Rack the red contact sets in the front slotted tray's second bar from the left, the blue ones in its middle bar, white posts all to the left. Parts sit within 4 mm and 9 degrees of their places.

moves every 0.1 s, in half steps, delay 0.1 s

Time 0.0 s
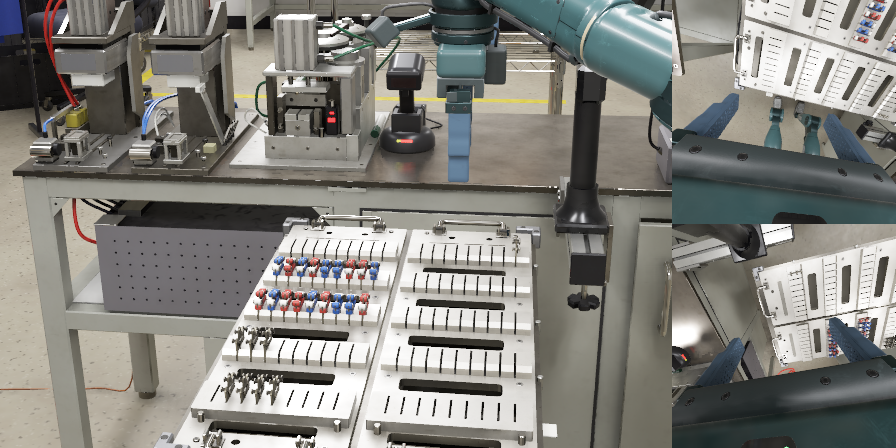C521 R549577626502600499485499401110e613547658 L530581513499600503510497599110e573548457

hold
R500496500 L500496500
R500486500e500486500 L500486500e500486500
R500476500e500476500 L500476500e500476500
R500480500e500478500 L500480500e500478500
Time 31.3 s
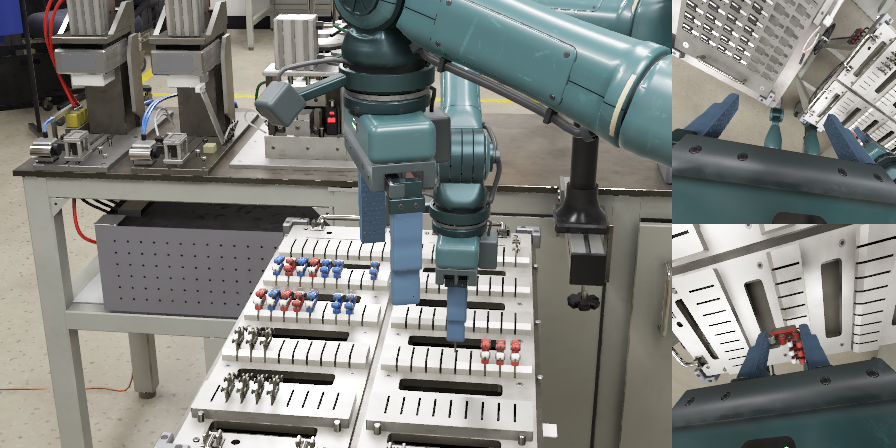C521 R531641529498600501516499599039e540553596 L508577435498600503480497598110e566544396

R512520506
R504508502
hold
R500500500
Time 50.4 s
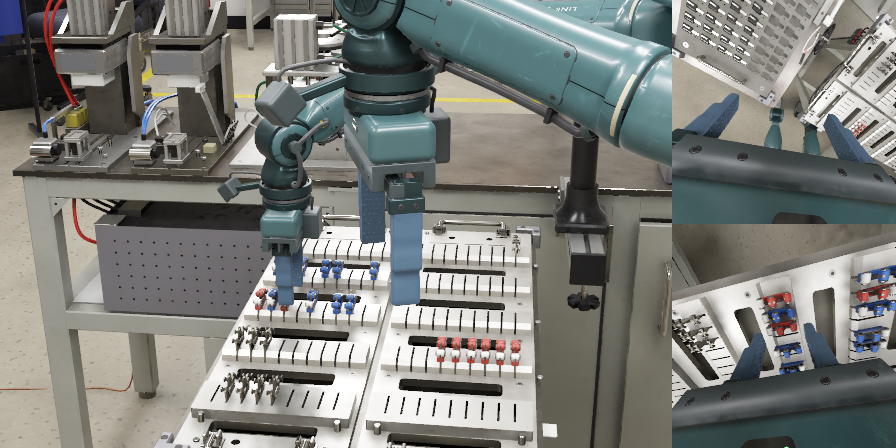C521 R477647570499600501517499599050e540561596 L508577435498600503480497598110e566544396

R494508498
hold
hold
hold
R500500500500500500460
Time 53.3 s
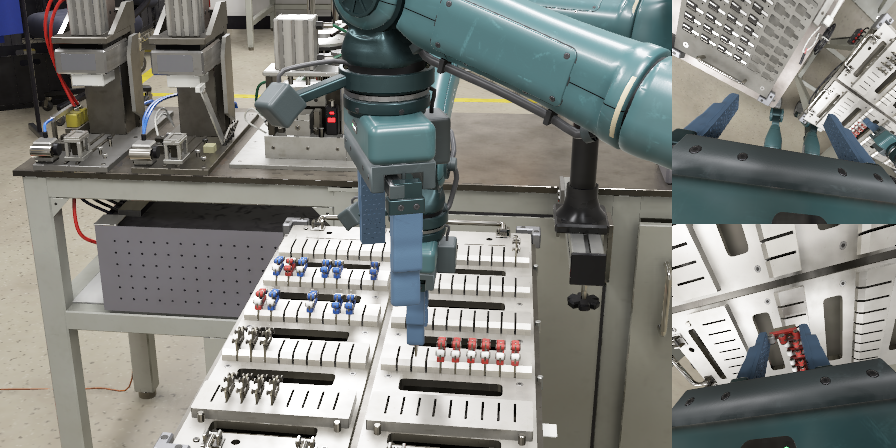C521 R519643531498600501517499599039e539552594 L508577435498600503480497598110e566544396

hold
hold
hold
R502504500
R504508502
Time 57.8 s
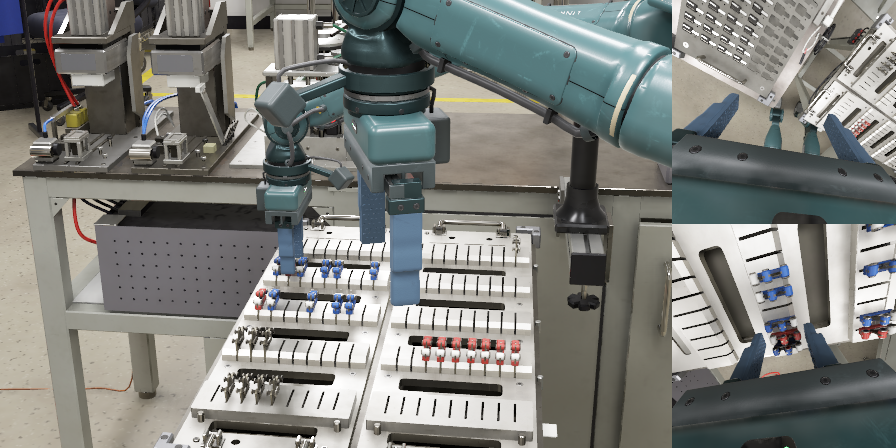C521 R475649598502600499483499401050e545565602 L508577435498600503480497598110e566544396

hold
hold
hold
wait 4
R502498502500500500460
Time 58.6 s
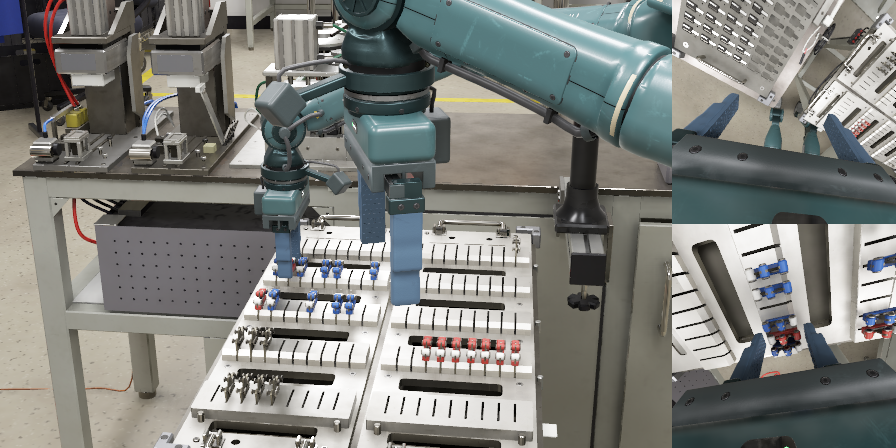C521 R474650598502600499483499401050e544566601 L508577435498600503480497598110e566544396

R502498502500500500460
R500500500500500500460
R500502498500500500460
R500498498
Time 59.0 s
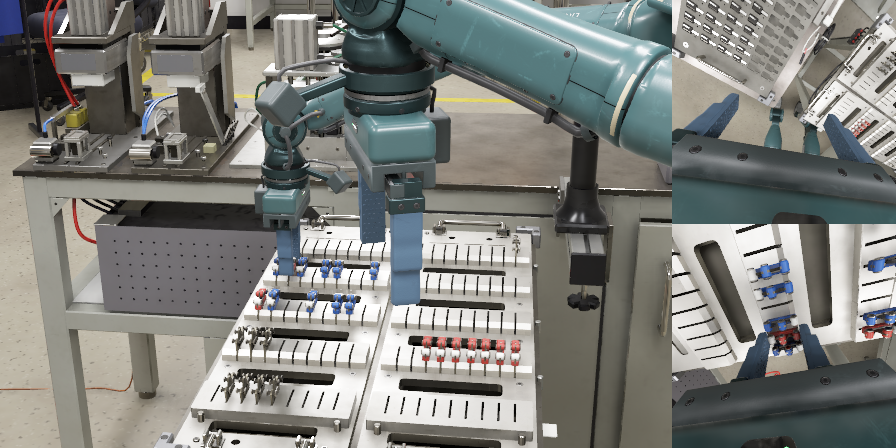C521 R474649598502600499483500401039e544566602 L508577435498600503480497598110e566544396

R500482500
R500462500
R502446498e508464514
R506440490500506500500
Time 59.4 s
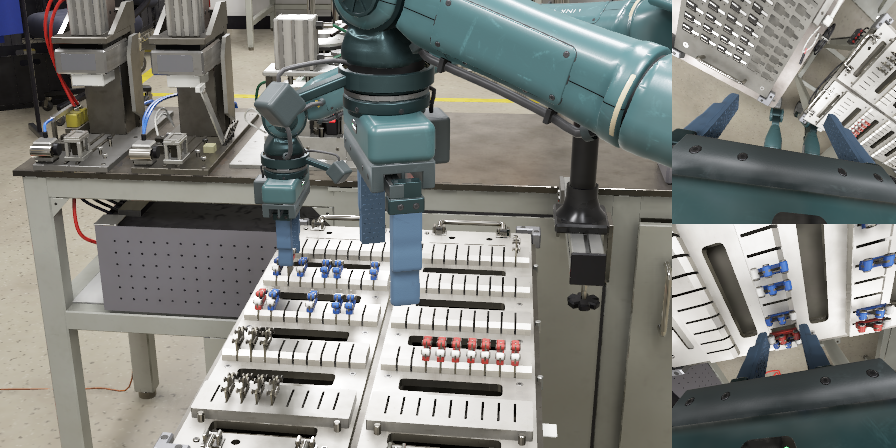C521 R474644598502600499483500401039e545564603 L508577435498600503480497598110e566544396

R515456472500532500500
R521478452500560500500
R526490435498584500500
R528492423498596500500
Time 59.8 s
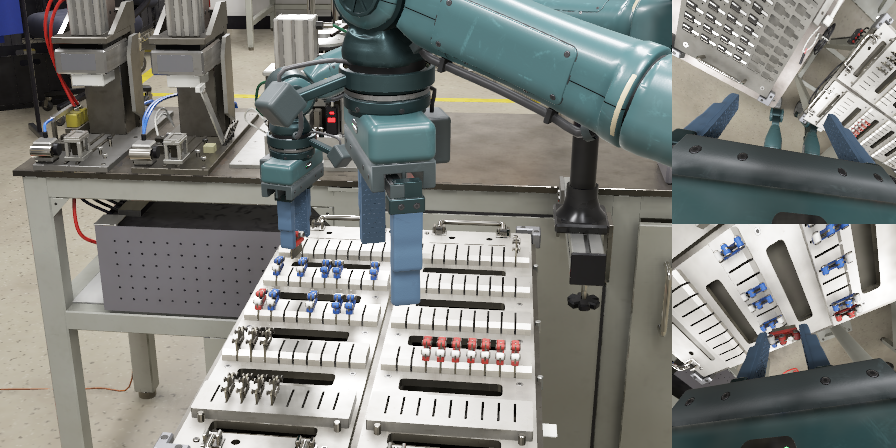C521 R477636591501600499454500411039e548557606 L508577435498600503480497598110e566544396

R532494419500602498500
R534496419500604500500e496482494
R534500419500604500500e490482488
R534498419498604500500e488486486
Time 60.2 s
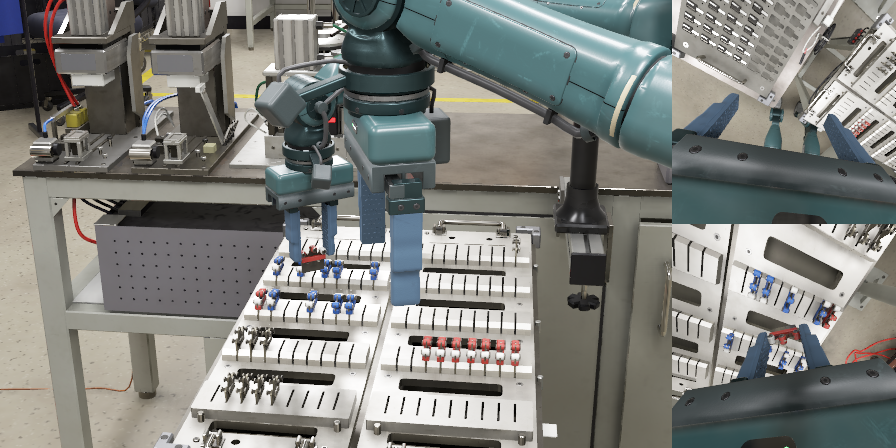C521 R484635574500600499406499466039e548553606 L508578435498600503480497598110e566544396

R536498417498604500500e488486484
R538502417498606500500
R538504417500606500500
R538504419500608500500
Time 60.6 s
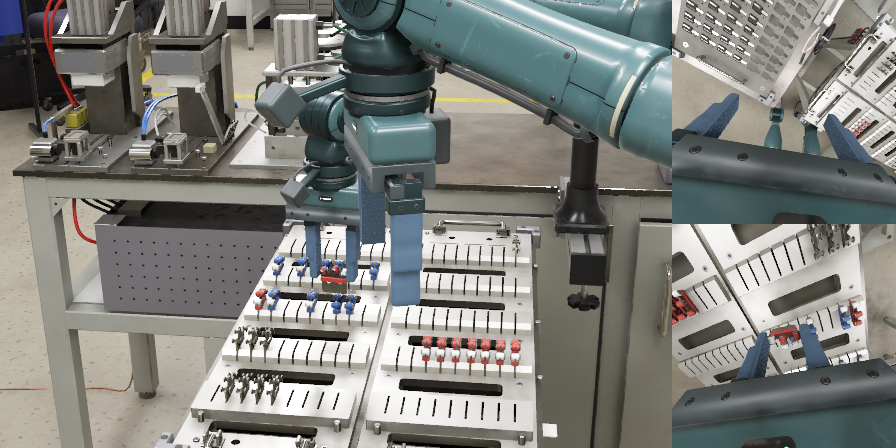C521 R493635557498600499409499541039e545551603 L508577435498600503480497598110e566544396

R542504421500608500500
R544506425498606500500e479490465
R546508425498604500500e477488459
R545510437500596500500
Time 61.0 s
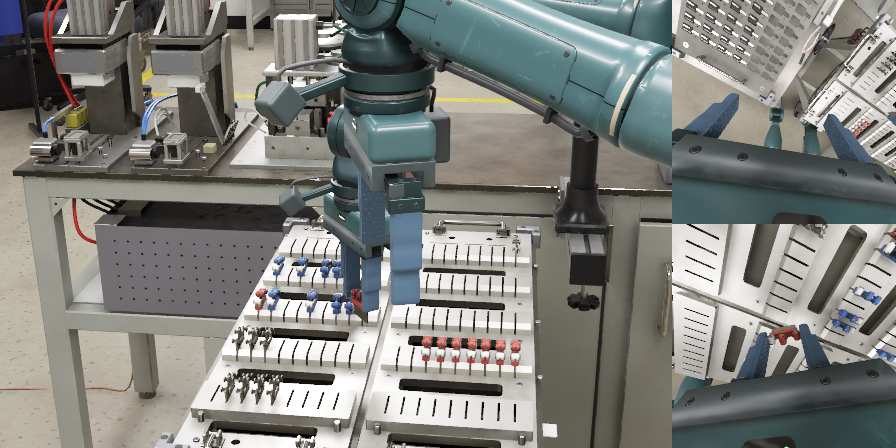C521 R502636540498600500464499593039e541549596 L508577435498600503480497598110e566544396

R545512453500584500500
R543520475498560498500
R540534495498530498500
R530534505500508500500
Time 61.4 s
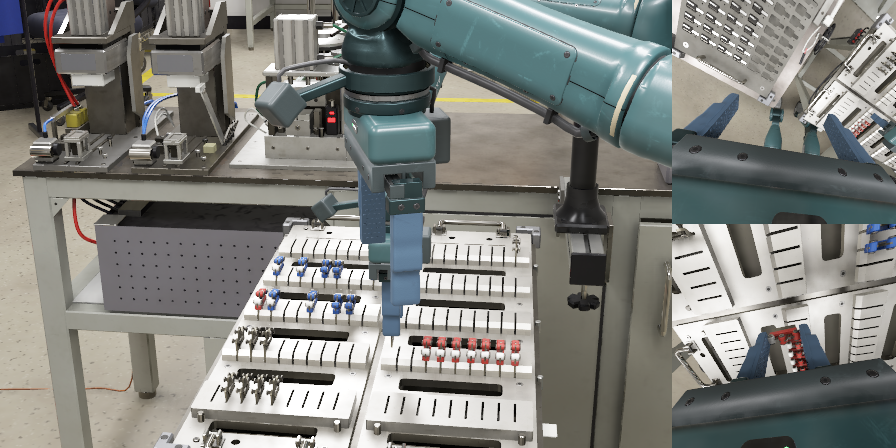C521 R512640531498600501516500599039e538548591 L508577435498600503480497598110e566544396

R518522506
R510510502
hold
hold
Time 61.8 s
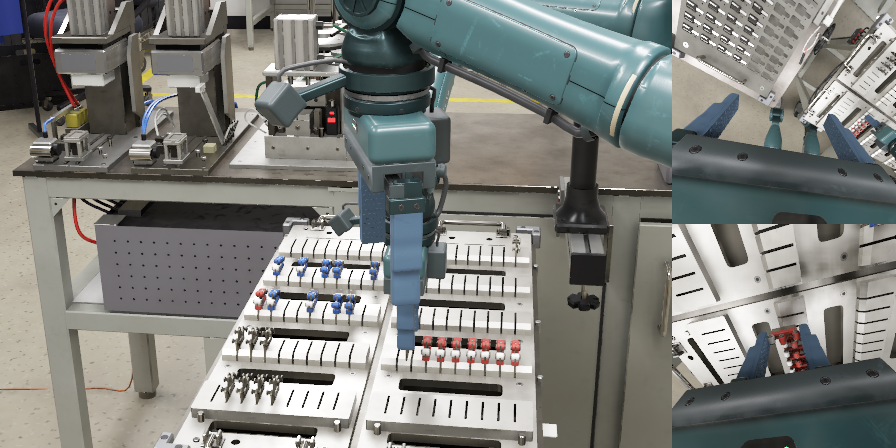C521 R516644532498600501517499599039e538551592 L508577435498600503480497598110e566544396

hold
R502506502
R504510504
R506508508
R508504508
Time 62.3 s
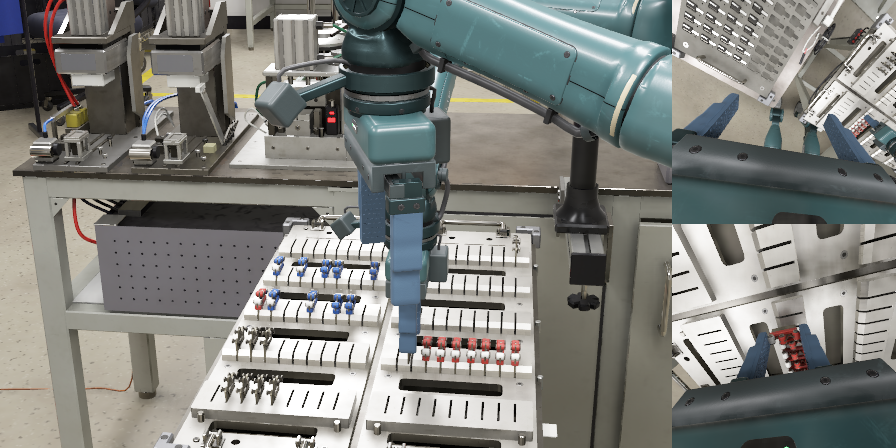C521 R516646533498600501517499599039e538551592 L508577435498600503480497598110e566544396

R508504510
R506506508
R504504504
hold
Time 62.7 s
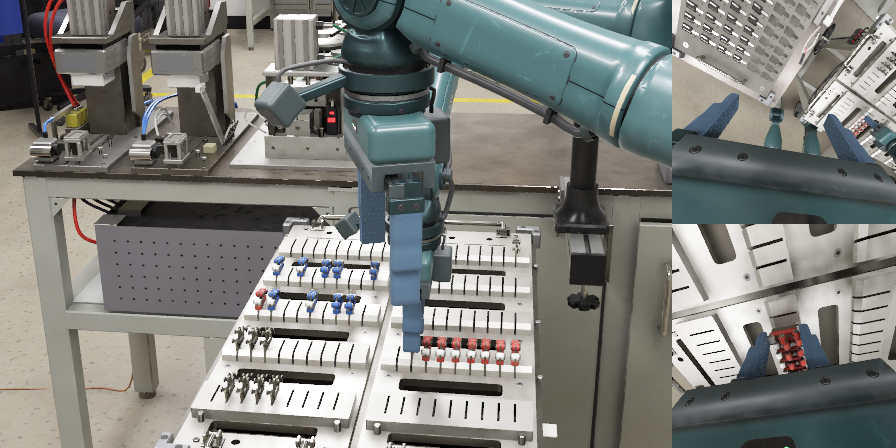C521 R517646534498600501517499599039e539551594 L508577435498600503480497598110e566544396

hold
hold
R498508500
R498518502
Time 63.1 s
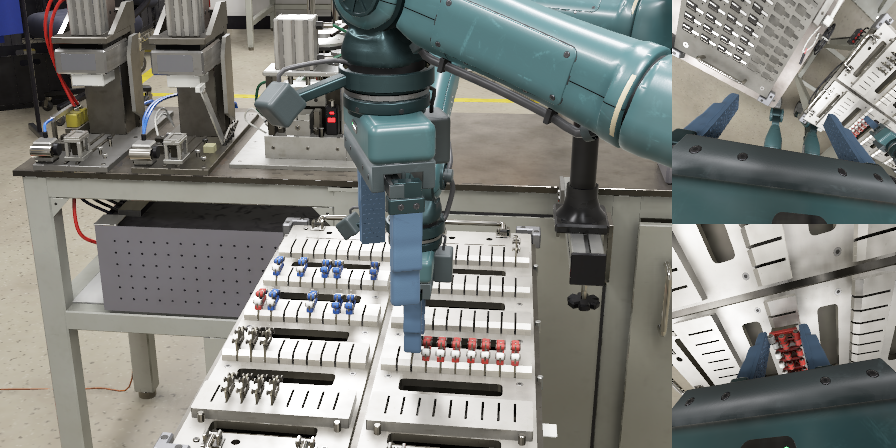C521 R518647535498600501517499599039e539552594 L508577435498600503480497598110e566544396

R498516500
R498510500500500500514
R498504500500500500511
hold
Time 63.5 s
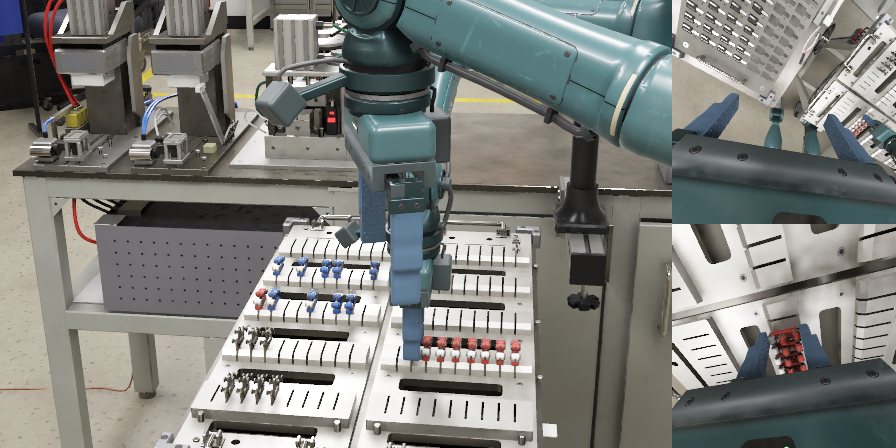C521 R517649535499600501517499599044e538553593 L508577435498600503480497598110e566544396

hold
R498494498
R498474498
R494454504
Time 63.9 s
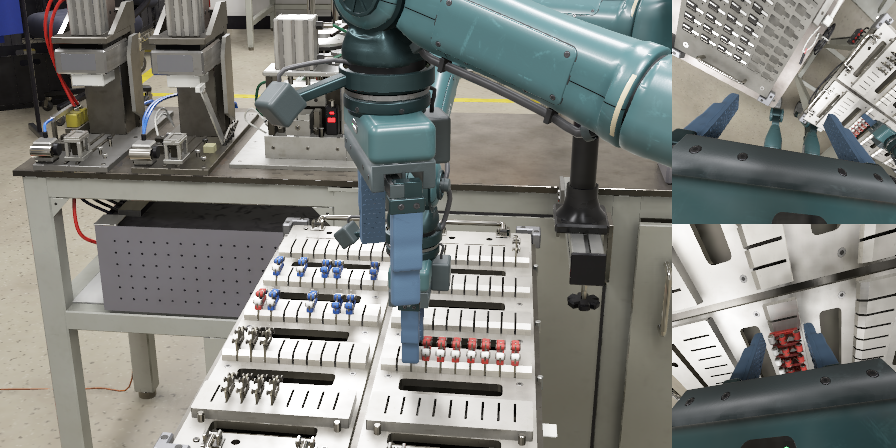C521 R517649535499600501517499599050e538553593 L508577435498600503480497598110e566544396

R475458521
R453474543
R428486564
R410490578
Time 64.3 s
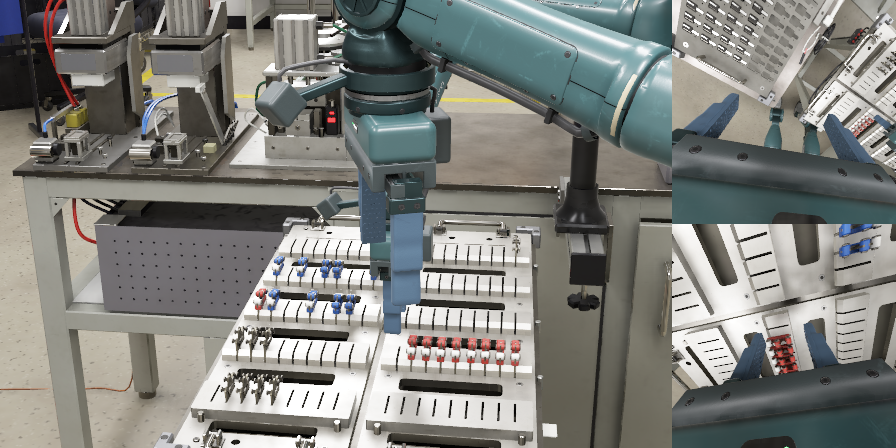C521 R510641541499600501517499599050e541550597 L508577435498600503480497598110e566544396

R402496586
R400500586
R398506586
R398512580
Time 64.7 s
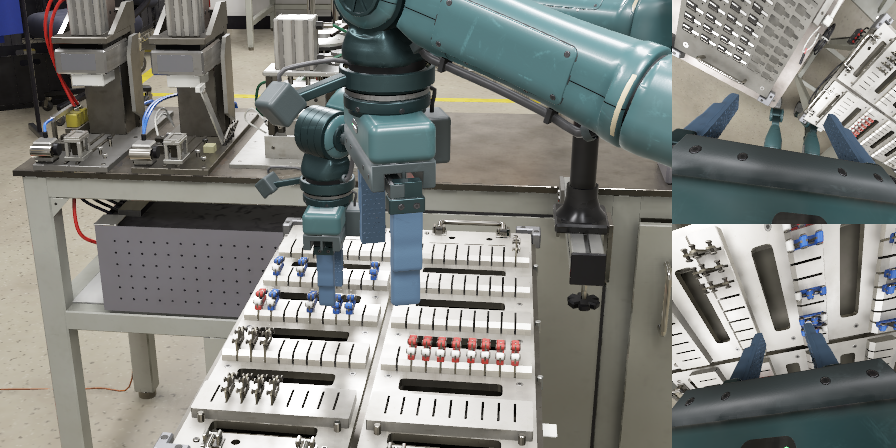C521 R489640559499600501517500599050e543553600 L508577435498600503480497598110e566544396

R409514560
R423518540
R443528523
R462538511
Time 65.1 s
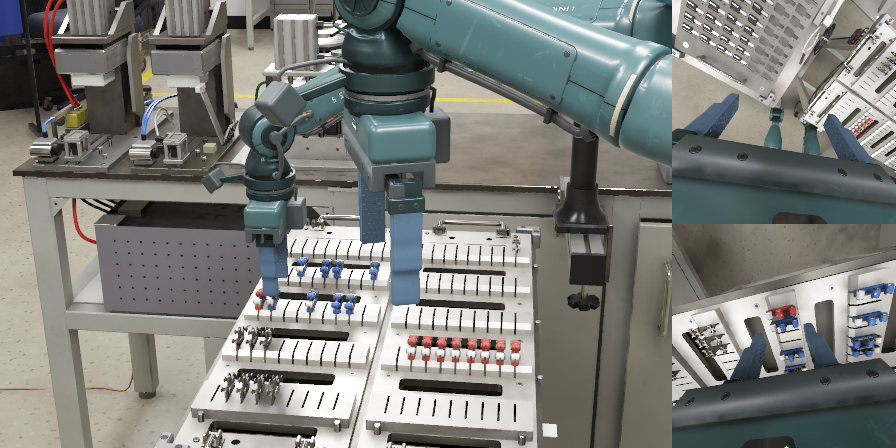C521 R471644571499600500517500599050e538560592 L508577435498600503480497598110e566544396

R478534503
R486520500
R494508498
hold
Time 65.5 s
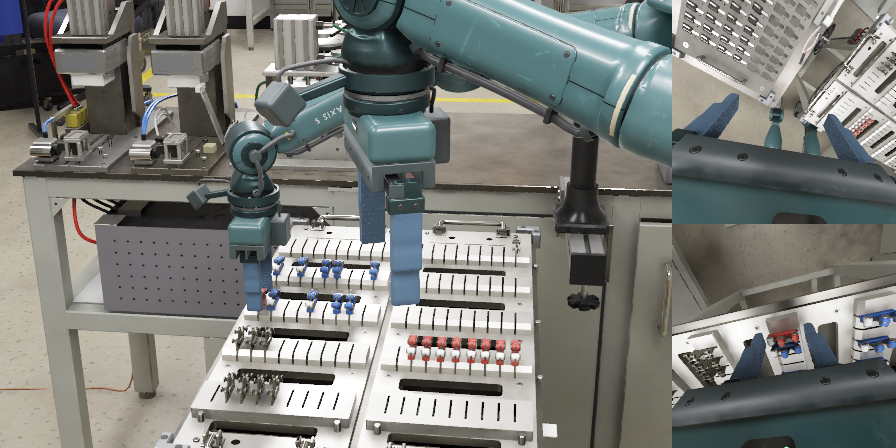C521 R467650572499600501517499599050e535567584 L508577435498600503480497598110e566544396

hold
hold
R500500500500500500460
R500500500500500500460
R500500500500500500460
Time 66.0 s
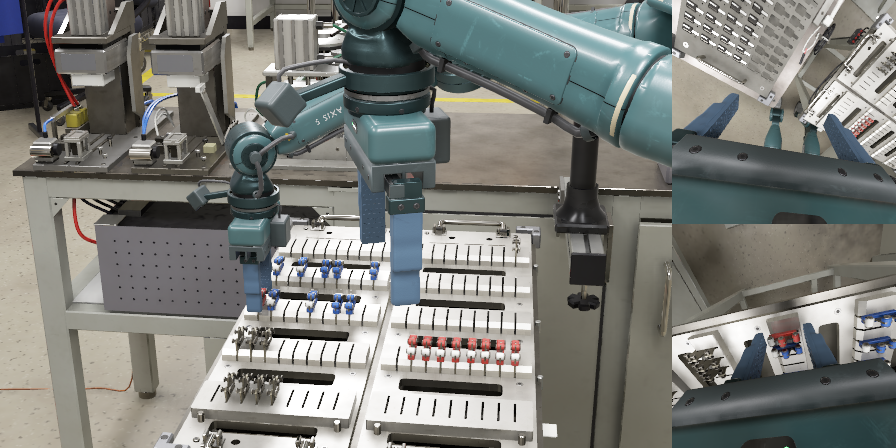C521 R467650572499600501517499599044e534567584 L508577435498600503480497598110e566544396

R500500500500500500490
R500498500500500500490
R500482500500500500490
R500464498
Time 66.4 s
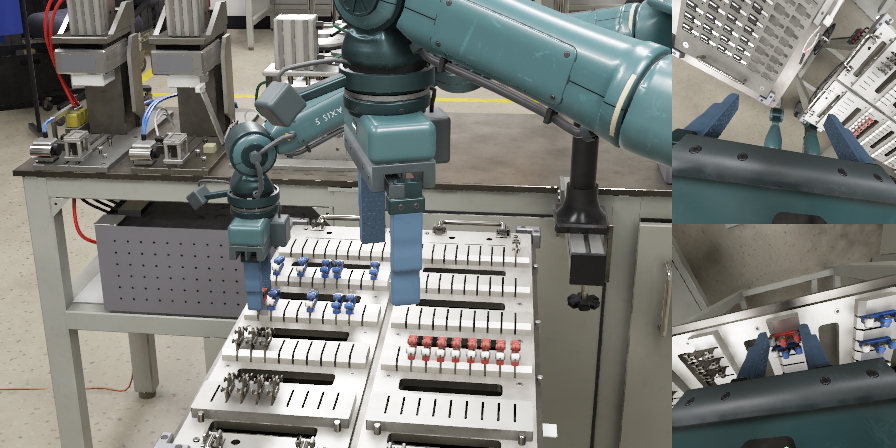C521 R467650572499600501517499599039e535567584 L508577435498600503480497598110e566544396

R502448496
R508442494
R523454475
R539472453e511460524 Le500502500
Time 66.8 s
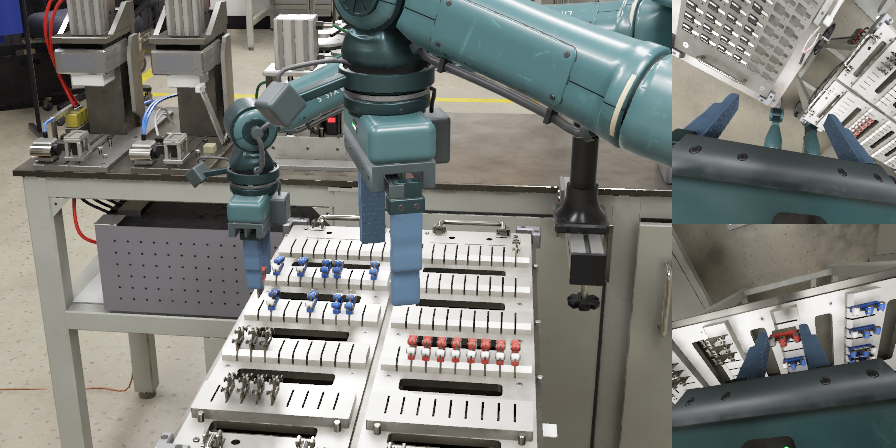C521 R467640571498600501517499599039e536560587 L508577435498600503480497598110e566544396

R558488429
R574494412
R580498406
R580502408
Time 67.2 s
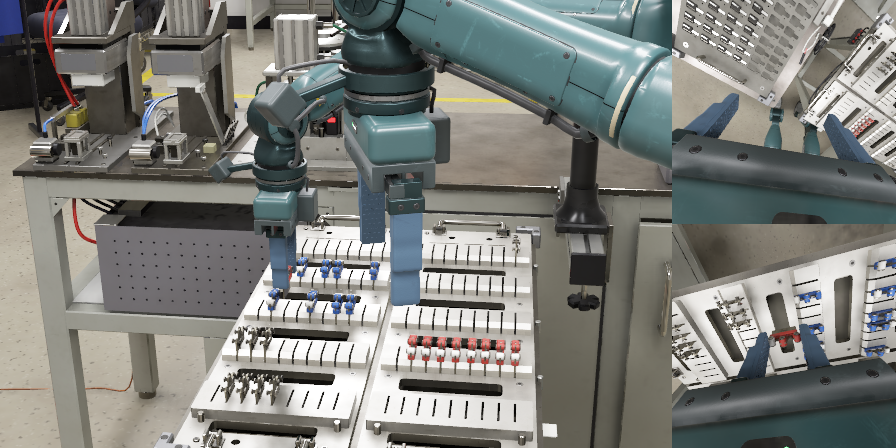C521 R479636557498600501517499599039e538553592 L508577435498600503480497598110e566544396

R584508412
R586510418
R581512438e496486490
R571516460
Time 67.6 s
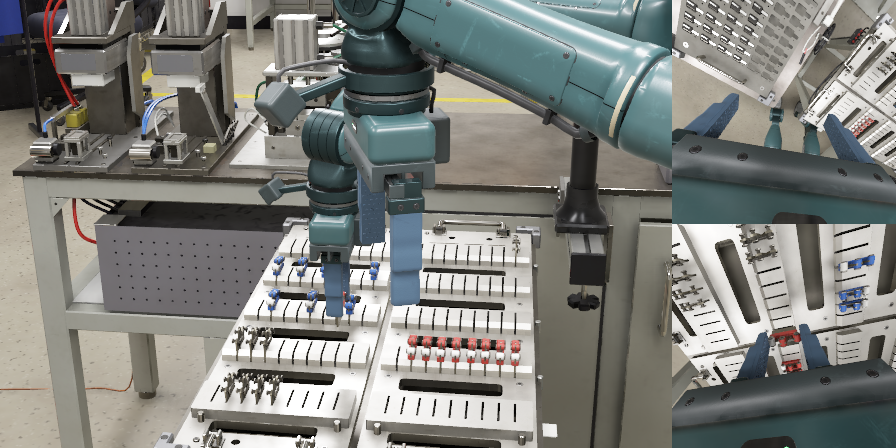C521 R497637538498600501517499599039e538550591 L508577435498600503480497598110e566544396

R554526483
R540536499
R526530505
R514518502
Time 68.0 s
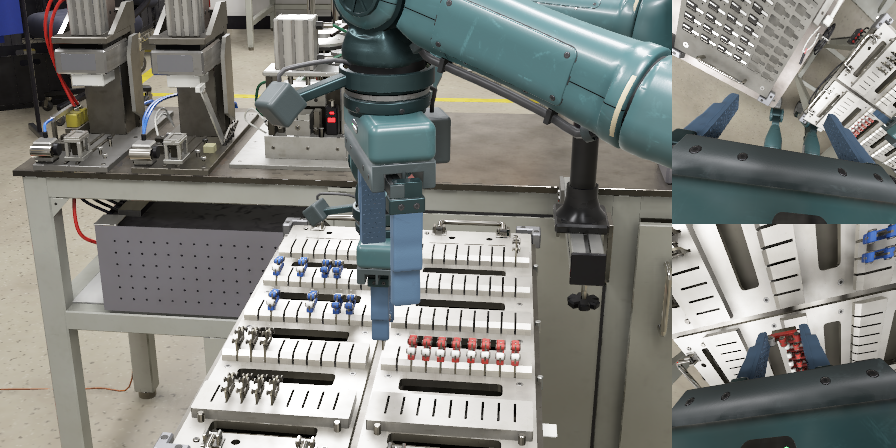C521 R509642533498600501517499599039e537550591 L508577435498600503480497598110e566544396

hold
hold
R500500500
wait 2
R502504500
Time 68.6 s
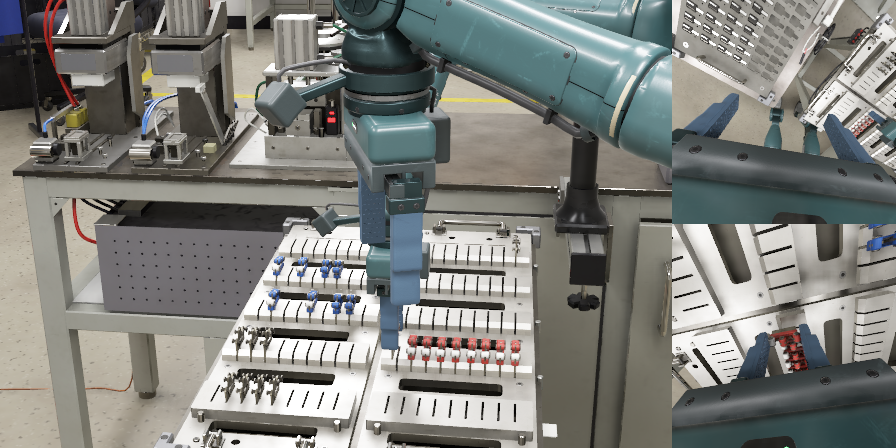C521 R511645533499600501517499599039e538551591 L508577435498600503480497598110e566544396

R504508502
R506508504
R506506508e506508512
R508504508e508518516
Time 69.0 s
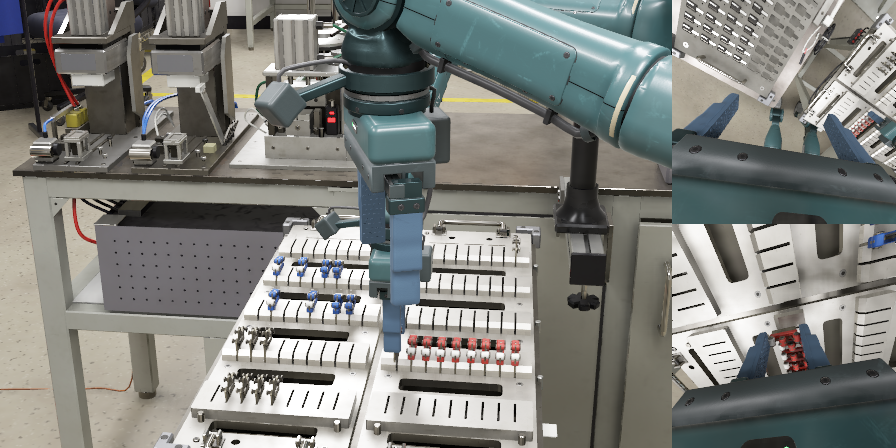C521 R512646534498600501517499599039e538552592 L508577435498600503480497598110e566544396

R508504508e508518516
Re504510508
R502502502
hold
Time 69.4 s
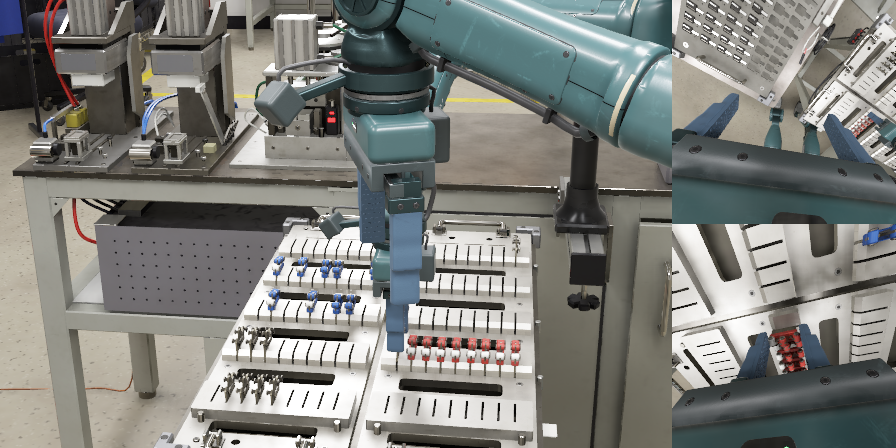C521 R513647535498600501517499599039e539554594 L508577435498600503480497598110e566544396

hold
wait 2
R500510500
R498518500
R498516498
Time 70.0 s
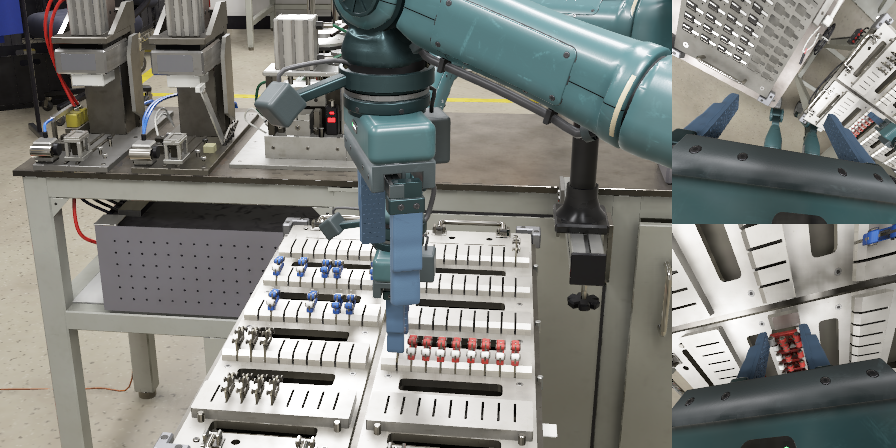C521 R513647535498600501517499599039e539555594 L508577435498600503480497598110e566544396

R498508498500500500514
R498504500500500502511
hold
hold
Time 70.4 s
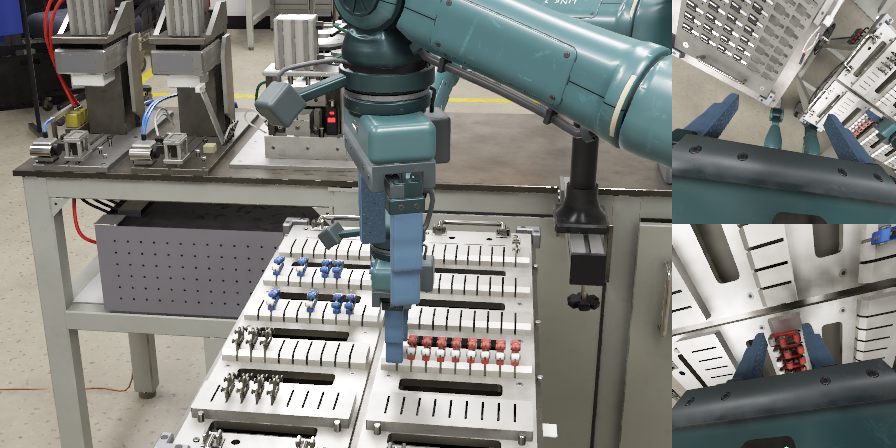C521 R512650535498600501517499599050e538556593 L508577435498600503480497598110e566544396

R500494500
R500472502
R500452504500496500500
R500458518500472498500
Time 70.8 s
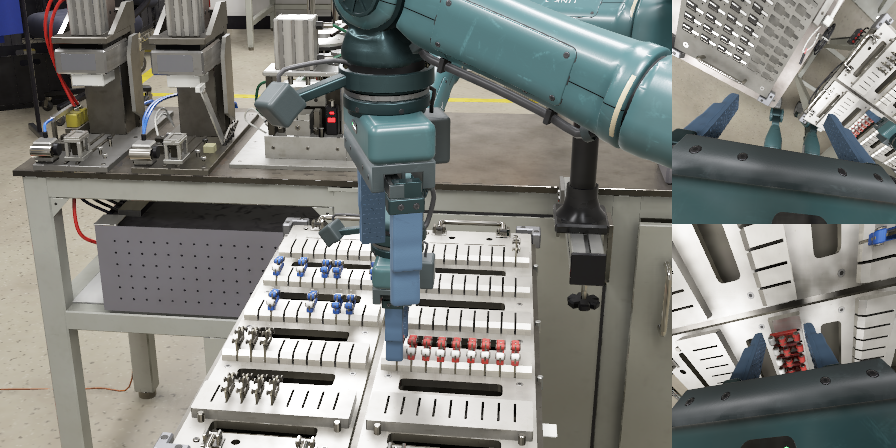C521 R512648535498600501517499599050e539555594 L508577435498600503480497598110e566544396

R501476536500442498500
R503486558500412500500e529486541
R506488572500392500500
R506490578500384500500
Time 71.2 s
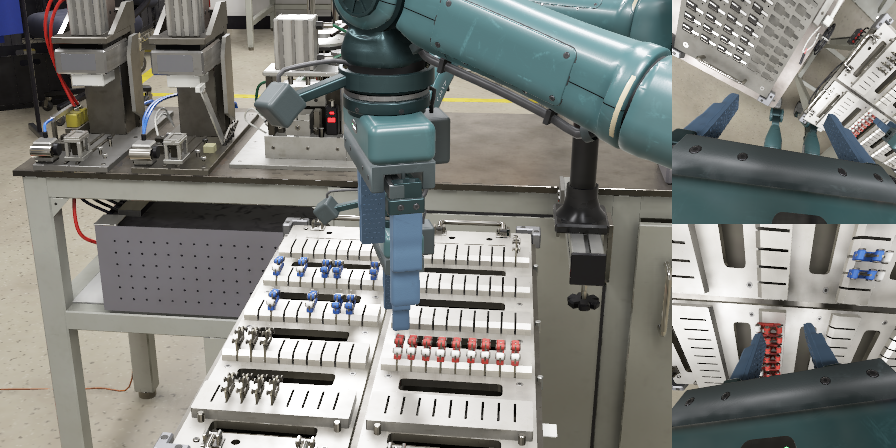C521 R512641543498600500478499597050e544551601 L508577435498600503480497598110e566544396

R508494578500382500500
R506498574500384500500
R504500572500386500500
R504502572502386500500
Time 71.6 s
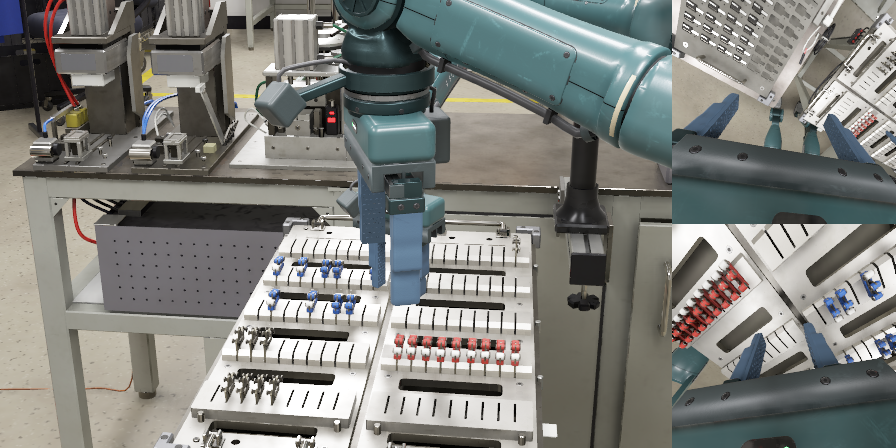C521 R513640560498600498412499547050e554552613 L508577435498600503480497598110e566544396

R506502574502386500500
R504504572500388500500
R498504572500388500500
R496508572500388500500
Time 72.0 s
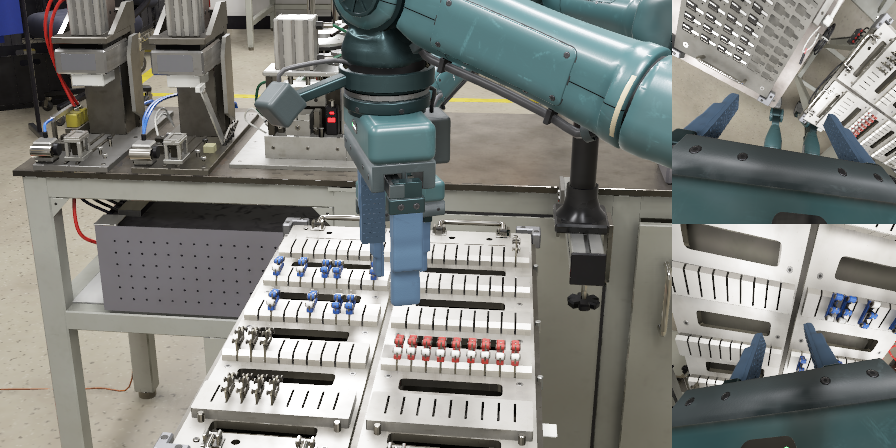C521 R514640575500600498406499467050e565554621 L508577435498600503480497598110e566544396

R494510570500390500500
R489512560502400500500
R479512546502414500500
R473520529500440500500
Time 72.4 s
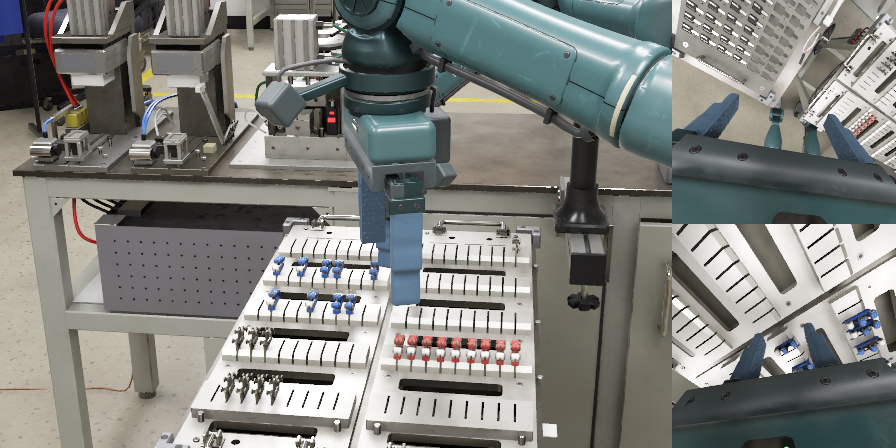C521 R512642589501600498457499410050e571556625 L508577435498600503480497598110e566544396

R472534515500472500500
R476536507
R484524504
R492512502
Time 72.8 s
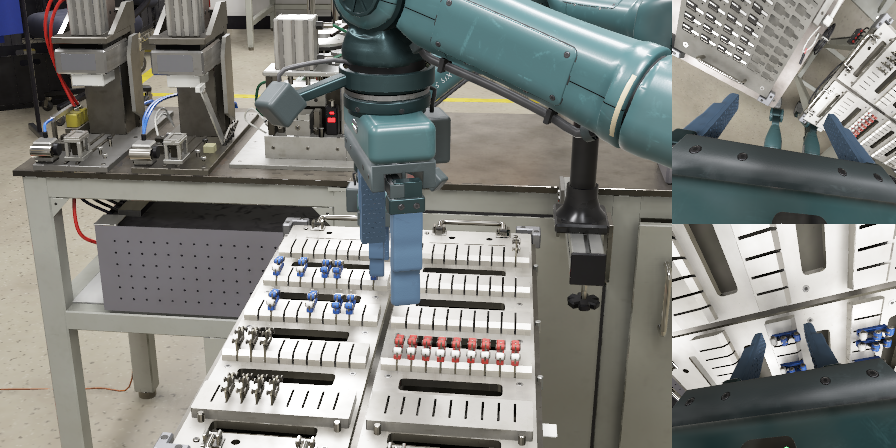C521 R506648593502600499483499401050e567557622 L508577435498600503480497598110e566544396

hold
hold
hold
R500500500500500500460
R500500500500500500460
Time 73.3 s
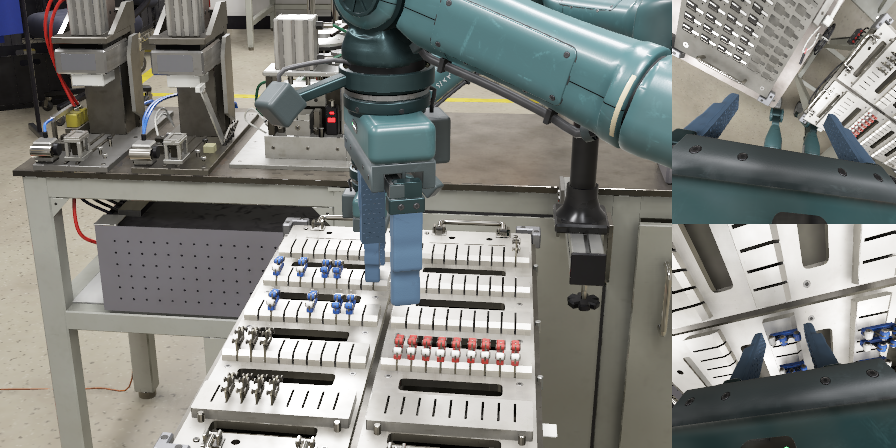C521 R505650593502600499483499401050e565558622 L508577435498600503480497598110e566544396

R500500500500500500460
R500500500500500500460
hold
hold
R500490502
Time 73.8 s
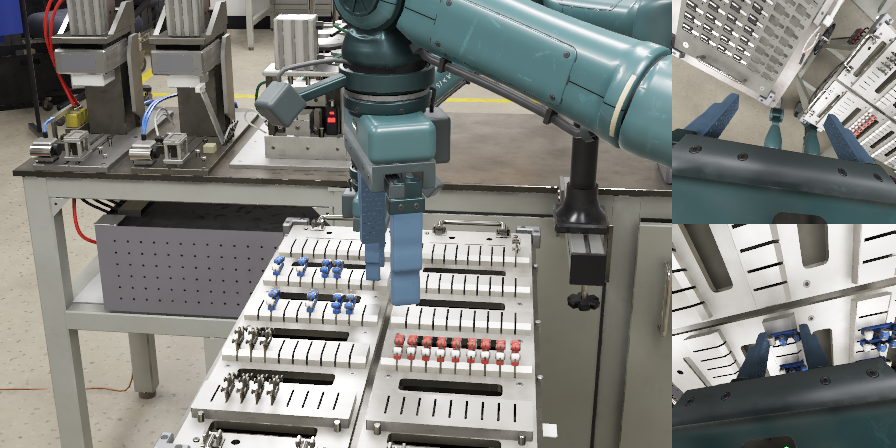C521 R505649593502600499483499401039e565558622 L508577435498600503480497598110e566544396

R500474502
R500454500
R502442498
R508448490500516500500
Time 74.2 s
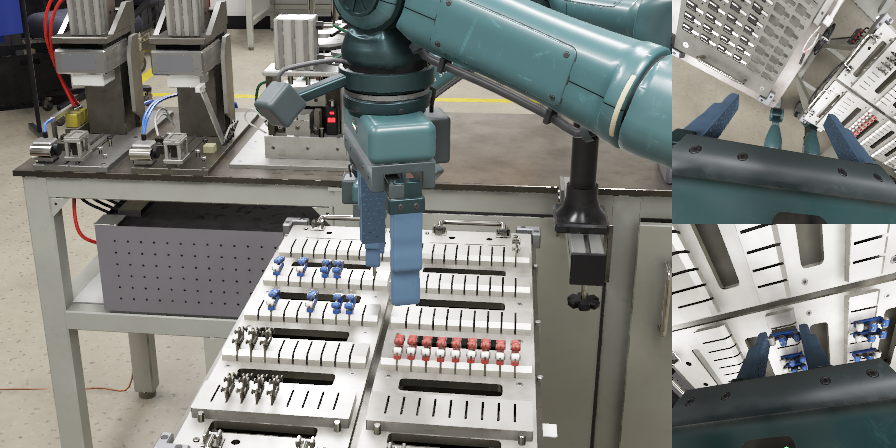C521 R506643593501600499483499401039e568557623 L508577435498600503480497598110e566544396

R517468478500544500500
R529484465500572498500
R537490455500594498500
R543494449500608500500
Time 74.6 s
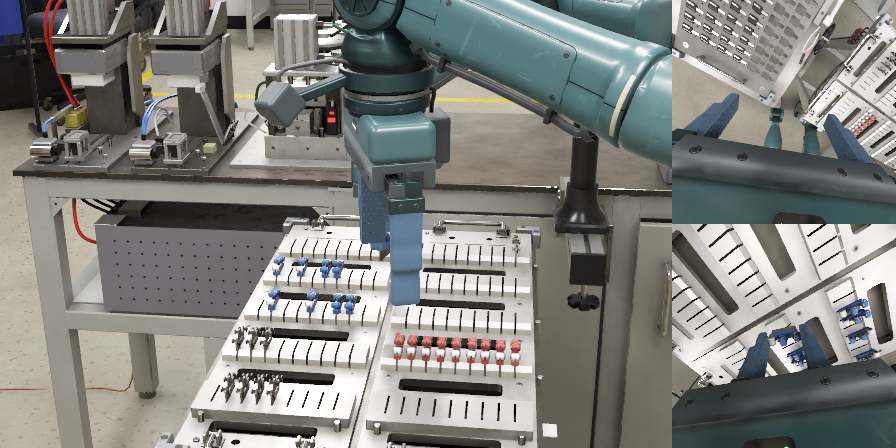C521 R510636588501600498447499415039e571556625 L508577435498600503480497598110e566544396

R545498447500612500500
R545500447500612500500e502498500
R543500449500610500500e496496496
R541500447498610500500e492498496
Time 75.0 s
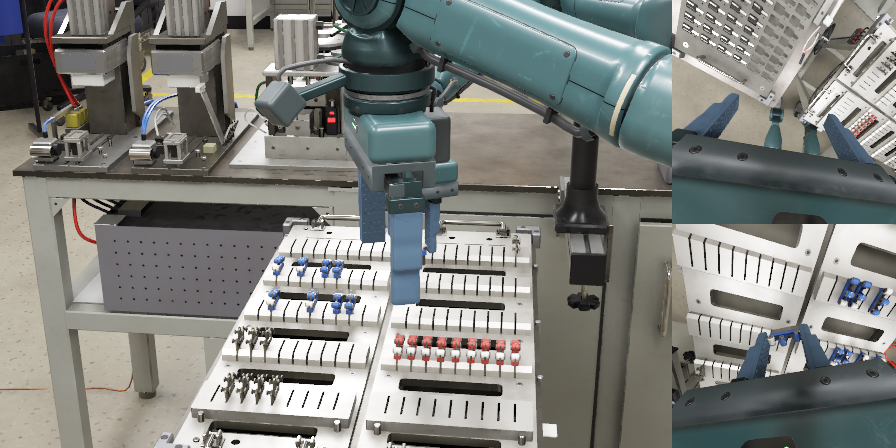C521 R520636577500600499402499480039e572556625 L508577435498600503480497598110e566544396

R543502449498608500500e492502496
R543502451500608500500e488500494
R545502453500608500500e486502492
R549504453500608500500e488510496
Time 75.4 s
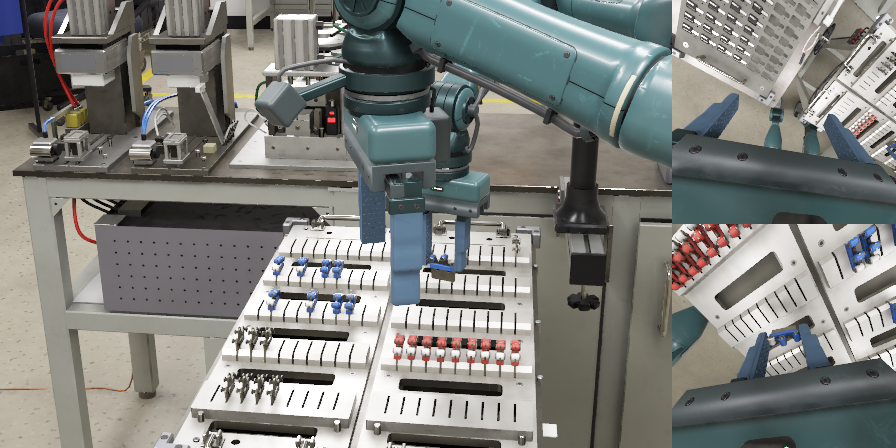C521 R529636567498600499417499556039e570556624 L508577435498600503480497598110e566544396

R553506457500608500500
R553508459498608500500
R549508465498600500500
R543510475500586498500
